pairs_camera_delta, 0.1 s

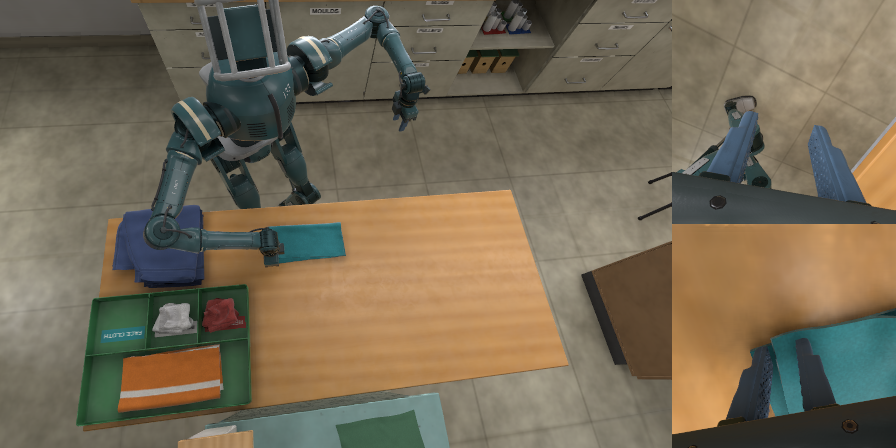R -230 117 1347, -9 31 95, -11 -95 30, 22. L 243 -390 1430, -8 39 92, 35 87 -34, 44. Base. Camera 1323, 8 -38 -92

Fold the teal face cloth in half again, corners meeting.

R: position x=+0 y=+1 z=+3
